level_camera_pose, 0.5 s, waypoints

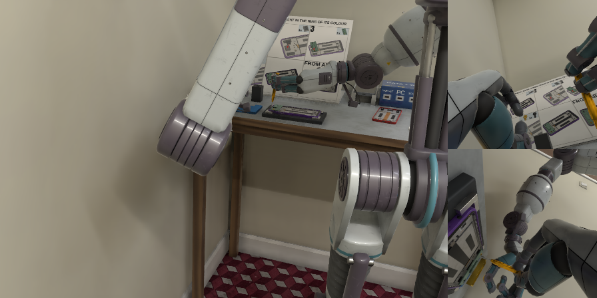R 176 324 1388, -78 14 62, -62 -2 -78, 1, tips 21 45 153, 33 66 155, 9 67 154. L 85 350 1492, 44 36 82, 5 91 -42, 3, tips 24 -41 133, 27 -75 135, 9 -54 93. Base. Camera 1254, 1 37 93, 100 -3 0
R544581597422514562438498422001t500500500i500500500m500500500 L521588623544536582505591458003t500500500i500500500m500500500 B500500500

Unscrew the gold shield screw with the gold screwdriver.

R544581597415514551448498415000t502512496i499495498m500495497 L521588623544536582504591458003m500500499
